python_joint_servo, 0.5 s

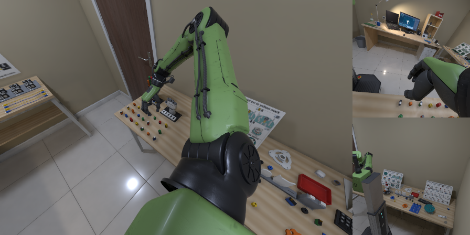R joints -48 124 85 58 80, 429 -369 286, -22 15 -96, 43 90 4, 31, tips 15 24 124, 24 70 126, 6 70 125, -10 40 66. Torso joints 804. Base. Head -58 50. Camera 92 -65 755, 34 -54 -77, -85 -53 0
arm.servo_j([-0.833, 2.156, 1.478, 1.016, 1.398])
arm.gripper.move(0.031)
arm.move_thumb(0.015, 0.024, 0.124)
arm.move_index(0.024, 0.070, 0.126)
arm.move_middle(0.006, 0.070, 0.125)
arm.move_ring(-0.010, 0.040, 0.066)
torso.move(0.804)
base.move(0.000, 0.000, 0.000)
head.move(-1.011, 0.873)

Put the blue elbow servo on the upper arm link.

arm.servo_j([-0.834, 2.155, 1.477, 1.018, 1.397])
arm.move_thumb(0.016, 0.024, 0.124)
arm.move_middle(0.007, 0.070, 0.125)
base.move(-0.043, 0.001, -0.034)
